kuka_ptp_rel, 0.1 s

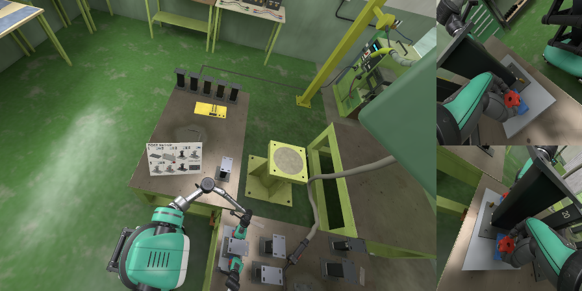R joints 112 32 -93 97 92 -50 -3, 568 39 67, 0 0 -100, 37 93 0, 18, tips 15 23 124, 16 68 125, 7 43 66, -10 40 59, -21 40 53. L joints 115 56 -96 85 128 -76 -77, 571 214 69, 0 0 -100, 18 98 0, 19, tips 15 -23 124, 15 -70 125, 6 -44 67, -9 -40 60, -21 -39 54. Torso joints 79. Base. Camera 278 17 1475, 3 54 -84, 98 16 14

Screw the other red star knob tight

R: PTP_REL {A1 -1.70, A2 -0.32, A3 2.09, A4 2.95, A5 -9.90, A6 -5.11, A7 15.51}
R: GRIP(3.0)
L: PTP_REL {A1 -0.07, A2 -2.32, A3 0.22, A4 -2.57, A5 0.20, A6 -4.38, A7 -5.65}
L: GRIP(3.3)
L: SET_index({index_x 0.0, index_y -1.1, index_z 0.0})
